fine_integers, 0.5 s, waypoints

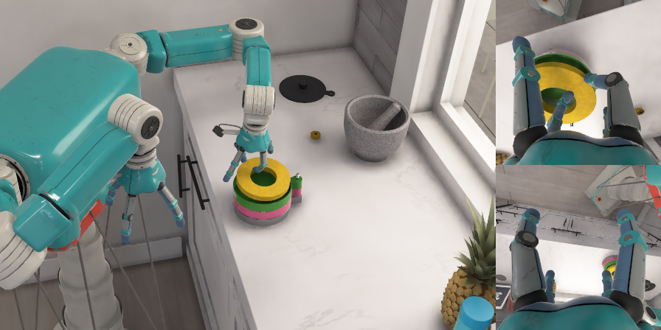R 350 -231 361, 0 0 -100, 0 100 0, 126, tips 0 -73 123, 72 0 123, 0 72 123, -72 0 123. L 390 235 114, -10 5 -99, -91 40 11, 26, tips 0 20 122, 83 0 119, 0 -19 123, -75 0 122. Base. Camera 839 -1039 1284, -25 71 -66, 94 35 2
35035,-23135,36052,9,-31387,-32,12610,0,-7256,12322,7238,0,12328,0,7238,12328,-7239,0,12327,38955,23531,11375,16811,-25888,-1508,2577,0,1997,12215,8295,0,11886,0,-1920,12268,-7549,0,12153,0,0,0

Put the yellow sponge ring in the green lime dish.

35031,-23158,36055,7,-31390,-34,12610,0,-7253,12323,7235,0,12329,0,7235,12329,-7235,0,12329,38866,23440,9069,16809,-25896,-1504,1119,0,-366,10718,8542,0,11676,0,1590,9766,-7517,0,12167,7,2,1
